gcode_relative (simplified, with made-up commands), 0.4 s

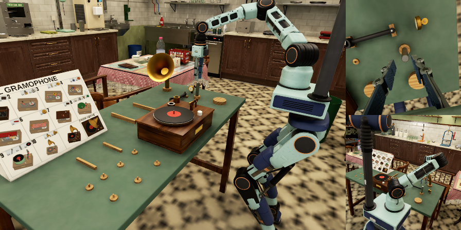R 555 -39 150, -1 0 -100, -2 -100 0, 39. Base. Camera -4 1244 530, 45 -79 -42, -86 -50 3

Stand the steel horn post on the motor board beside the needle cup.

G91 G1 X-2.6 Y-3.3 Z-37.7 A0.2 B-0.6 C-0.5 S33.8
